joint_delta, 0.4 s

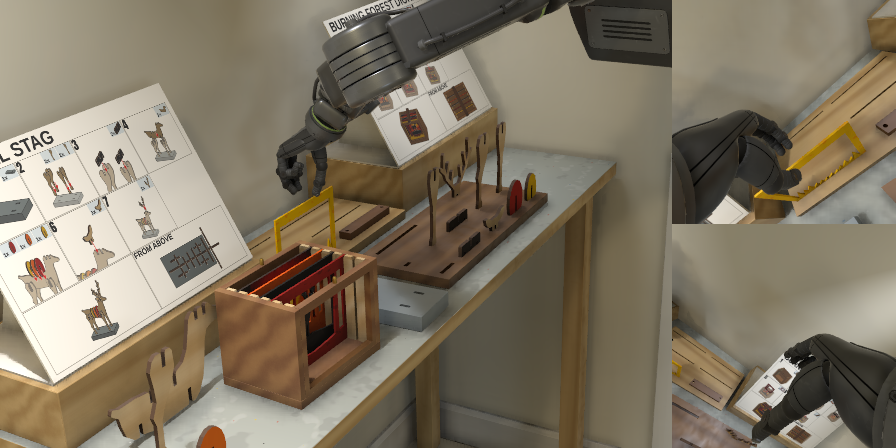R joints 126 27 -99 112 -95 81 -94, 474 -26 519, 0 0 -100, 100 0 0, 81, tips 13 -10 103, 18 89 104, 3 89 105, -11 90 102, -24 88 86. L joints 63 54 -93 105 29 -56 76, 527 229 161, 0 0 -100, -100 -5 0, 25, tips 13 -20 104, 20 -59 105, 6 -59 105, -8 -34 55, -18 -32 50. Torso joints 879. Base. Camera -469 1533 763, 54 -75 -38, -82 -57 -5

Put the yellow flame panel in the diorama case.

L492494499489491508504501t500500500i500501500m500500500r500500500l500500500 B500500500
